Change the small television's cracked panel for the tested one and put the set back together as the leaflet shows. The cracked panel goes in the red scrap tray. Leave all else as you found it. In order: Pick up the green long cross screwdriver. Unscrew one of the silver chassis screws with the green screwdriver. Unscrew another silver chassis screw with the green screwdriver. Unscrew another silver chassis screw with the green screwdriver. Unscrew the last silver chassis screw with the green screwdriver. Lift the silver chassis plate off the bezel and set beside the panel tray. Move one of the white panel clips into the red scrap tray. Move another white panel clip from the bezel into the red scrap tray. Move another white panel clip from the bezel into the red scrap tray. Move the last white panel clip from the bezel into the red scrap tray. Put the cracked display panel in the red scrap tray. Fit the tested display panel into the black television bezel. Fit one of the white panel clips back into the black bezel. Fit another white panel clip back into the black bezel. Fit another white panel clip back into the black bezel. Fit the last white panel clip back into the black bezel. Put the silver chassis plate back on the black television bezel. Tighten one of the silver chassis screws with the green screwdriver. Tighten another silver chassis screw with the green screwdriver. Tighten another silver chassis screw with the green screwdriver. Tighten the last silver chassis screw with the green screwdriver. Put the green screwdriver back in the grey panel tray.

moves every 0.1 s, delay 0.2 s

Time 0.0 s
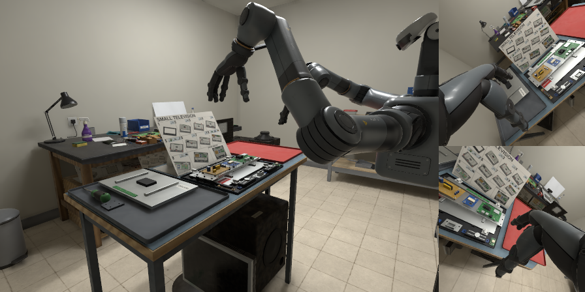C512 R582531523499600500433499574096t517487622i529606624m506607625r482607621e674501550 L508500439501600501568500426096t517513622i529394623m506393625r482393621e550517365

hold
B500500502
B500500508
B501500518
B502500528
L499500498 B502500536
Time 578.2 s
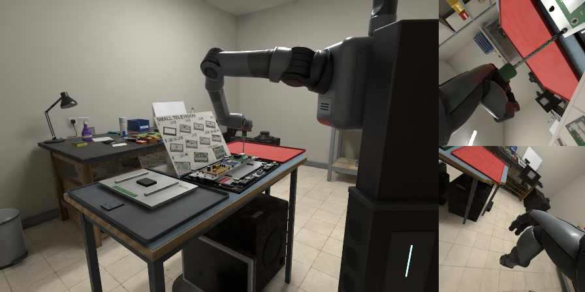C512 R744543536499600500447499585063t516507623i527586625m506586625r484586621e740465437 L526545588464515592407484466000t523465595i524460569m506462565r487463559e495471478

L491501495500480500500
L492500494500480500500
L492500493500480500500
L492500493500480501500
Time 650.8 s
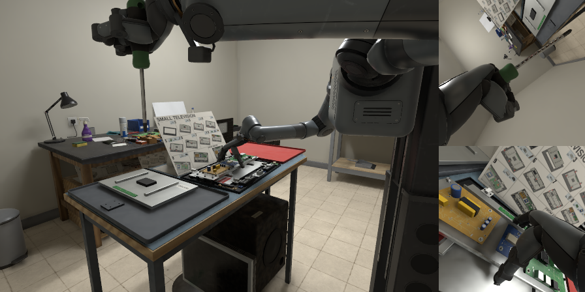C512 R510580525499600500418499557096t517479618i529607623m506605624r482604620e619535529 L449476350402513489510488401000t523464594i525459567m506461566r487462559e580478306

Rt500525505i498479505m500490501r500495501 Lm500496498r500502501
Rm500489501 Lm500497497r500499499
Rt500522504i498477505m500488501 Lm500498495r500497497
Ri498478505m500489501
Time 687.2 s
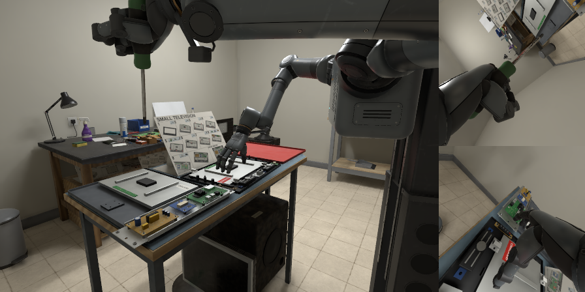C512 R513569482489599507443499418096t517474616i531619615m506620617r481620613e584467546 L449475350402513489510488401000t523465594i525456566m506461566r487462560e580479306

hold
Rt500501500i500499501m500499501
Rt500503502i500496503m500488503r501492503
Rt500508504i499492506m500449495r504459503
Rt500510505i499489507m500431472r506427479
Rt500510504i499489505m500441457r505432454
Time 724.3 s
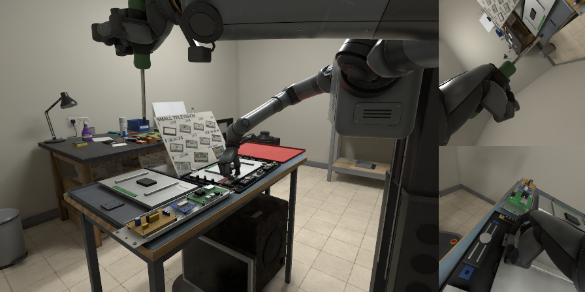C512 R512584485519597484437499422010t517527607i525563608m506544572r487540563e588499546 L449475350402513489510488401000t523465594i525456566m506462566r487462560e580479306

Ri500496499m500500497r500500497
R500499500m500500497r500501498
R500497501m500500497r500501498
R499496501
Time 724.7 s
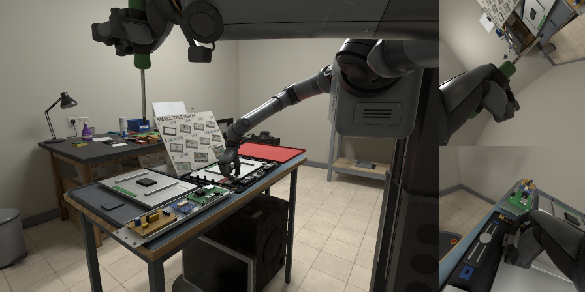C512 R512584485519597484437499422010t517527608i525563609m506544568r487540560e588499546 L449475350402513489510488401000t523465594i525456566m506462566r487462560e580479306

R499495500
R499494500
R499493501
hold
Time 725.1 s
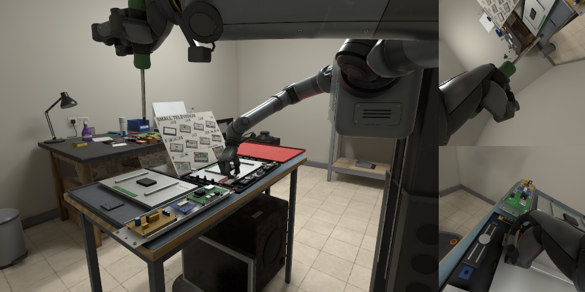C512 R511582485519597484437499422010t517527608i525563609m506544565r487541559e588498546 L449475350402513489510488401000t523465594i525456566m506462566r487462560e580479306

hold
hold
R503496502
R506491506
R512490515500501501500
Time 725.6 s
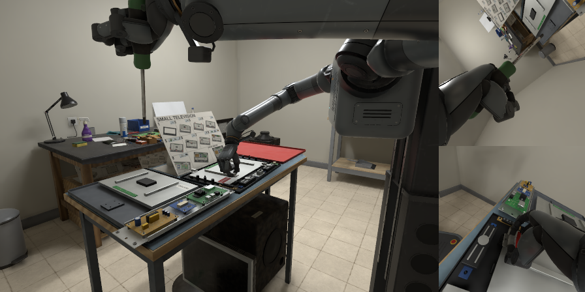C512 R511581486519597484437499422010t517527608i525563609m506544565r487541559e589497547 L449475350402513489510488401000t523465594i525456566m506462566r487462560e580479306

R519491525501501502500
R525494533501501502500e530482510
R530499538501502502500e532481508
R532501539502502502500
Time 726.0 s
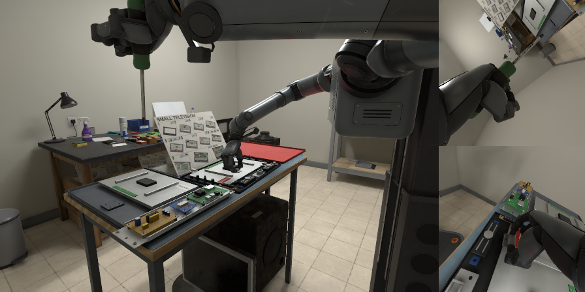C512 R516577492517597484437499423010t517527608i525563609m506544565r487541559e596493549 L449476350402513489510488401000t523465594i525456566m506462566r487462560e580479306

R534501538502502502500
R535500538502502502500
R536499538502502502500
R533499537502501502500
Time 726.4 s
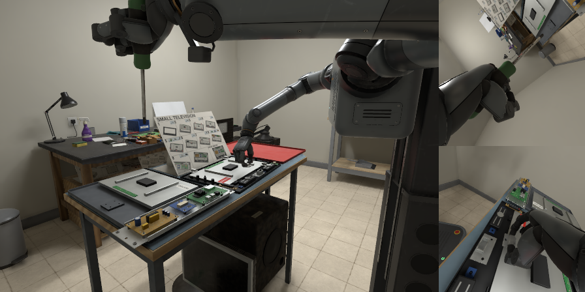C512 R529577509513598486434498425010t517527608i525563609m506544565r487541559e611485552 L449476350402513489510488401000t523465594i525456566m506462566r487462560e579479306

R531500536502501501500
R532500538502502501500
R533500540502502502500
R533500541502502502500
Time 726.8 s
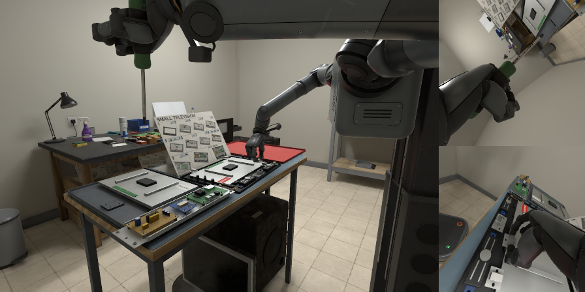C512 R544577525509599489432498426010t517527608i525563609m506544565r487541559e624476551 L449475350402513489510488401000t523465594i525456566m506462566r487462560e580479306

R531499540502502502500
R531500540502502502500
R531502540502502502500
R531502539502502502500
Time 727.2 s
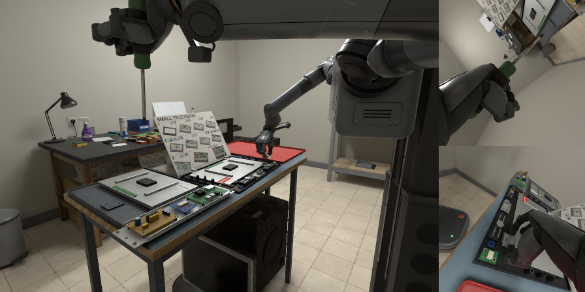C512 R558576543505600492430498429010t517527608i525563609m506544565r487541559e632468549 L449475350402513489510488401000t523465594i525456566m506462566r487462560e580479306

R529501536502501502500
R524504530t501503498r500501499
R518508523
R513511518
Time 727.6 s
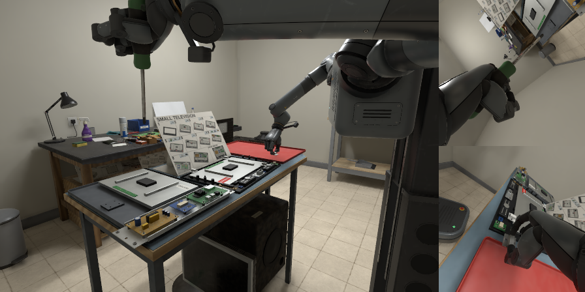C512 R571577560501600495428497430010t517527608i525563609m506544565r487541559e634465547 L449475350402513489510488401000t523465594i525456566m506462566r487462560e580479306

R510511516
R509511512
R507511509501501500500
R504509504
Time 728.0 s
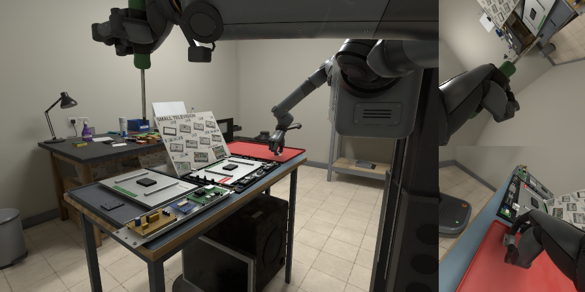C512 R578581568501600495428497430009t517528607i525563609m506544565r487542558e634469548 L449475350402513489510488401000t523465594i525456566m506462566r487462560e580479306

R502507502
R501505500
R500504499
hold
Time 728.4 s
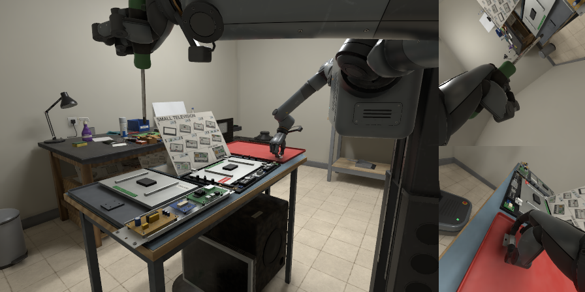C512 R580585571501600496428498431009t517528607i525563609m506544565r487542558e633472549 L449475350402513489510488401000t523465594i525456566m506462566r487462560e580479306

hold
hold
R500501500
R500502500
R501503500
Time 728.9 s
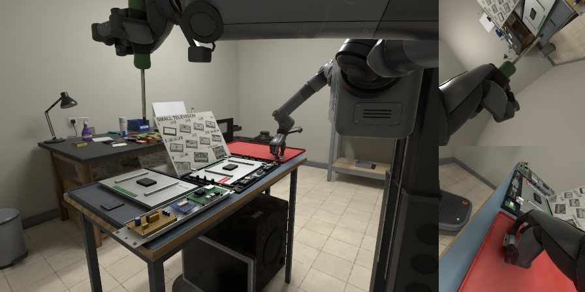C512 R580586571501600496428498431009t517528607i525563609m506544565r487542558e633473549 L449475350402513489510488401000t523465594i525456566m506462566r487462560e580479306

R501502500
hold
hold
Rt501501500i500498499
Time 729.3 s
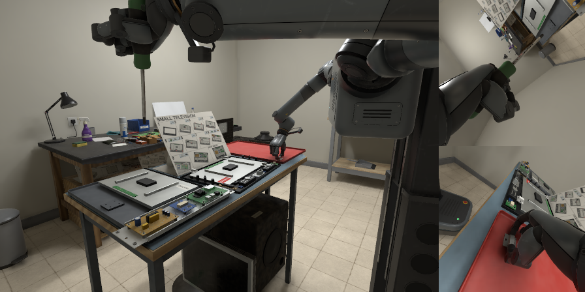C512 R580587571501600496428498431009t517528607i525563609m506544565r487542558e633473549 L449475350402513489510488401000t523465594i525456566m506462566r487462560e580479306

Rt499500500i500499500
Rt500499500i500501500
R500500500t500498500i500502500
Rt500497500
Rt500496501i500503500
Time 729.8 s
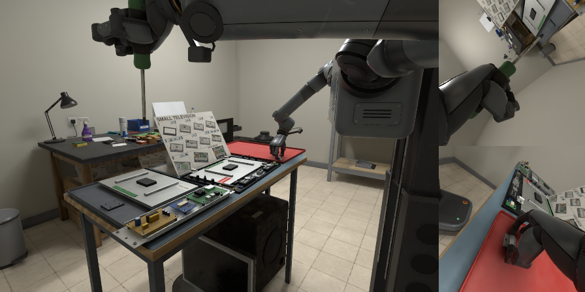C512 R580587571501600496428498431010t517527608i525564610m506544565r487542558e633473549 L449475350402513489510488401000t523464594i525456566m506462566r487462560e580479306

Rt500495500i500506500m500500504r500499503
Rt500497500m500500506r500499505
Rm500500506r500498506
Rm500500505r500499505
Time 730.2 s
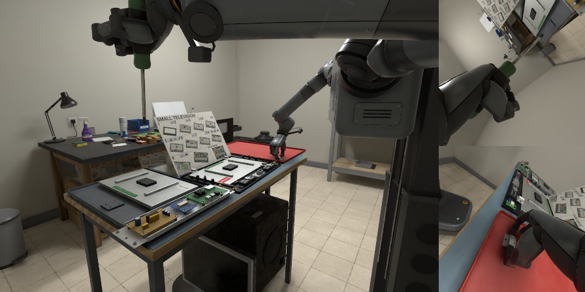C512 R580587571501600496428498431016t517523608i526567609m506544566r487542558e633473549 L449475350402513489510488401000t523464594i525456566m506462566r487462560e580479306

Rm500500504r500499504
hold
Rr500500502
hold
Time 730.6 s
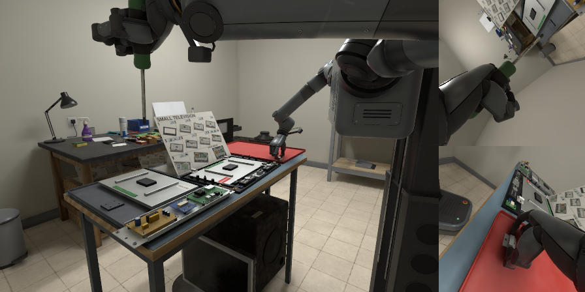C512 R580587571501600496428498431019t517522608i526571609m506544573r487540565e633473549 L449475350402513489510488401000t523464594i525456566m506462566r487462560e580479306

hold
R500497500
R500493500
R500489500
R501487500
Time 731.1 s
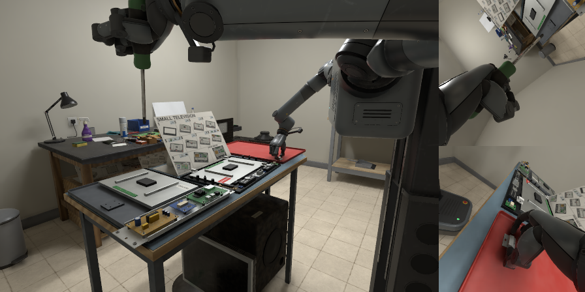C512 R580586571501600496428498431019t517522608i526571609m506544574r487540567e633473549 L449475350402513489510488401000t523465594i525456566m506462566r487462560e580479306

R501484500
R500482500
R500488499
hold
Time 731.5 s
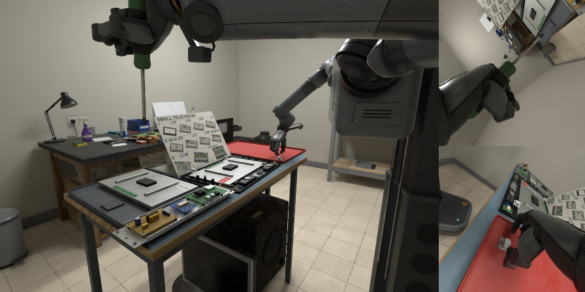C512 R580580571501600496428498431019t517522608i526571609m506544574r487540567e634469548 L449475350402513489510488401000t523465594i525456566m506462566r487462560e580479306

R500500500
hold
R499500499
R494499493500501501500
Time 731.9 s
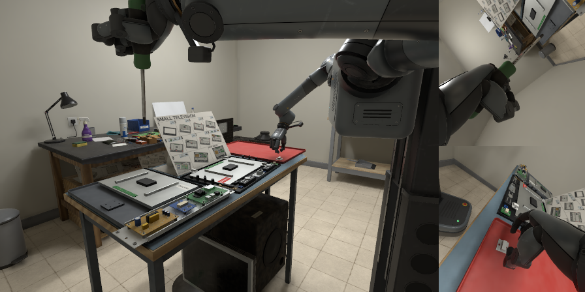C512 R580578571501600496428498431019t517522608i526571609m506544574r487540567e634467547 L449476350402513489510488401000t523465594i525456566m506462566r487462560e580479306

R487497485500501502500
R479495476501502503500
R474495469501503504500
R471494468502504505500
